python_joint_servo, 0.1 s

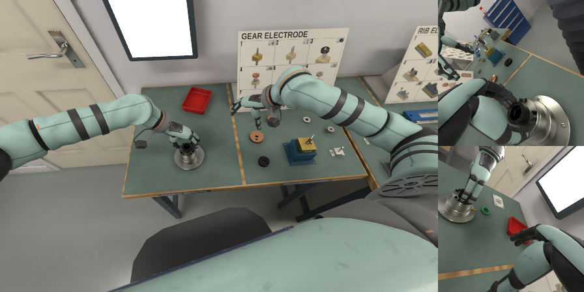R joints 24 62 -25 126 78 -78 40, 415 -222 973, 0 0 -100, 82 57 0, 81, tips 13 -10 103, 20 89 104, 6 89 105. L joints 71 35 -81 88 118 -54 -35, 418 -14 901, 0 -1 -100, 22 97 -1, 41, tips 12 -13 104, 20 -67 105, 5 -65 105. Torso joints 313. Base. Head -17 56. Camera 90 -22 1427, 48 -16 -86, -30 -96 2
right.servo_j([0.421, 1.085, -0.444, 2.198, 1.368, -1.358, 0.695])
right.gripper.move(0.081)
right.move_thumb(0.013, -0.010, 0.103)
right.move_index(0.020, 0.089, 0.104)
right.move_middle(0.006, 0.089, 0.105)
left.servo_j([1.236, 0.608, -1.409, 1.534, 2.053, -0.944, -0.606])
left.gripper.move(0.041)
left.move_thumb(0.012, -0.013, 0.104)
left.move_index(0.020, -0.067, 0.105)
left.move_middle(0.005, -0.065, 0.105)
torso.move(0.313)
base.move(0.000, 0.000, 0.000)
head.move(-0.300, 0.978)

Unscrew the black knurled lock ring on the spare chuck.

right.servo_j([0.419, 1.086, -0.443, 2.198, 1.369, -1.356, 0.693])
left.servo_j([1.253, 0.448, -1.338, 1.254, 2.399, -1.424, -1.040])
left.gripper.move(0.040)
left.move_index(0.020, -0.066, 0.105)
head.move(-0.298, 0.978)
